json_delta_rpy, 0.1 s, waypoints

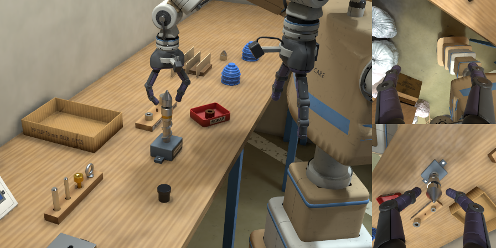R 461 -115 177, 0 0 -100, 98 19 0, 47, tips 0 -33 146, 0 31 147. L 279 300 345, 0 0 -100, 0 -100 0, 126, tips 0 75 146, 0 -74 147. Base. Camera 596 1052 753, -14 -86 -49, -99 15 3

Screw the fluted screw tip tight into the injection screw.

{"right": {"position": {"x": 0.9, "y": -0.4, "z": 38.9}, "rotation": {"roll": 0.5, "pitch": 0.1, "yaw": 7.5}, "grip": 0.63, "thumb": {"thumb_x": 0.0, "thumb_y": -15.6, "thumb_z": 0.6}, "index": {"index_x": 0.0, "index_y": 17.0, "index_z": 0.0}}, "left": {"position": {"x": 0.2, "y": -0.3, "z": 0.0}, "rotation": {"roll": 0.1, "pitch": -0.1, "yaw": 0.0}}}
